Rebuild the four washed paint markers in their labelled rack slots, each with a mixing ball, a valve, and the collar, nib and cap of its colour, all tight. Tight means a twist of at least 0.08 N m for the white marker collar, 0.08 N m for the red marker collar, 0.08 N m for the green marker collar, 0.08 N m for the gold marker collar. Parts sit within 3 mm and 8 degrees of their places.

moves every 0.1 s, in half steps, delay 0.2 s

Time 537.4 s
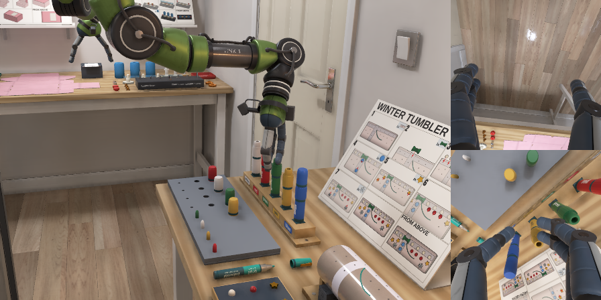C519 R527593503500600501532499595031t500476646i512524646m488523647e454521489 L372568715500600500406500465126t500575645i512426647m488426647e382511635

R440520492502456501500t500505498i500497499m500497499
R440526492502456501500t500502500i500498500m500498500
R440528492504454500500t500504499i500498499m500497499
R442530493504454500500t500501501i500498501m500498501
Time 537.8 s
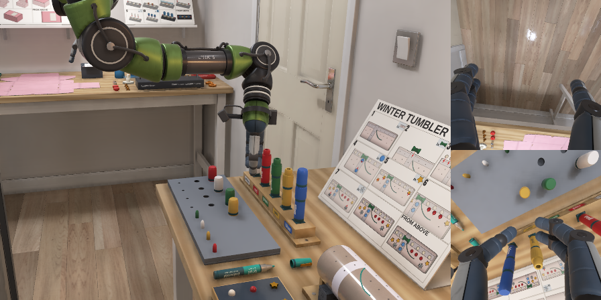C519 R517596502499600502506498600024t500479645i512521646m488521646e441527485 L372568715500600500406500465126t500575645i512426647m488426647e382511635

R441530495504454500500t500502500i500498500m500498500
R441530495503456499500t500507498i500494499m500494499
R442528493503456499500t500501500i500499500m500499500
R445526492502458501500t500505499i500496499m500496499
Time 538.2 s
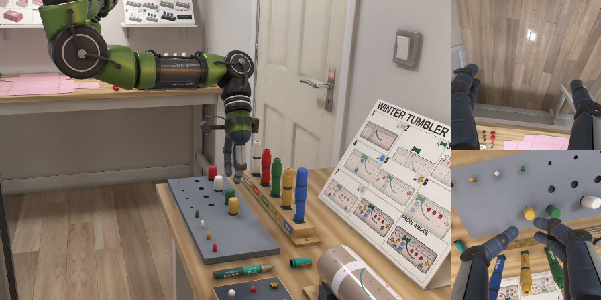C519 R507602501498600504478496597020t500481645i512519646m488518647e428530480 L372568715500600500406500465126t500575645i512426647m488426647e382511635

R447526492502458501500t500498502i500500501m500500501
R449524493503460499500t500502500i500498500m500498500
R450524494503460499500t500497501i500500501m500501501
R452524495503462499500m500501500
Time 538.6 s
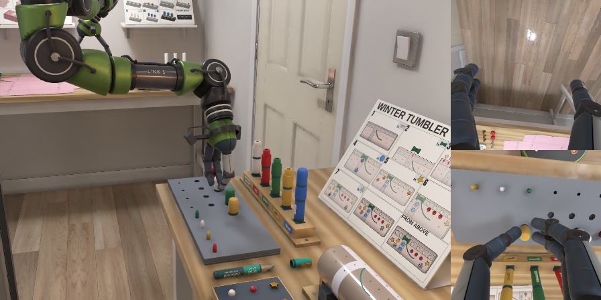C519 R497607501497600504454495589014t500485645i512516646m488515646e417531476 L372568715500600500406500465126t500575645i512426647m488426647e382511635

R457528495502468501500
R463532495502476501500
R474534495502486501500
R485536496
